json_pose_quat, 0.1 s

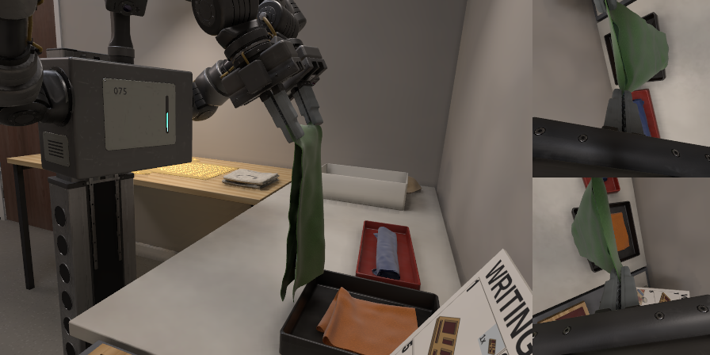R 646 -113 1113, 47 25 -85, 84 18 51, 3. L 618 8 1128, 54 -12 -84, -80 25 -55, 2. Base. Camera 916 -581 1161, -54 81 -22, 82 57 5
{"right": {"position": [0.646, -0.113, 1.113], "rotation": [0.114, 0.589, 0.760, 0.251], "gripper": 0.003}, "left": {"position": [0.618, 0.008, 1.128], "rotation": [0.188, -0.573, 0.768, -0.217], "gripper": 0.002}, "base": [0.000, 0.000, 0.000]}

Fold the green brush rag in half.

{"right": {"position": [0.627, -0.118, 1.113], "rotation": [0.106, 0.591, 0.763, 0.240], "gripper": 0.000}, "left": {"position": [0.600, 0.004, 1.126], "rotation": [0.175, -0.577, 0.770, -0.210], "gripper": 0.000}}
